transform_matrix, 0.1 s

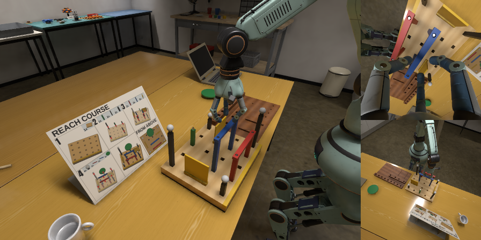R 375 287 980, -7 -1 -100, 100 -3 -7, 42, tips 0 -29 147, 25 15 146, -25 14 146. Base. Camera 182 848 1373, 47 -67 -58, -82 -57 -1
matrix: 0.032 0.997 -0.069 0.375 0.999 -0.033 -0.012 0.287 -0.014 -0.068 -0.998 0.980; gripper: 0.042; thumb: 0.000 -0.029 0.147; index: 0.025 0.015 0.146; middle: -0.025 0.014 0.146
base: 0.000 0.000 0.000

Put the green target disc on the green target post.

matrix: 0.032 0.997 -0.069 0.375 0.999 -0.033 -0.012 0.287 -0.014 -0.069 -0.998 0.980; gripper: 0.041; index: 0.024 0.015 0.147; middle: -0.025 0.014 0.147
base: 0.005 -0.001 0.000
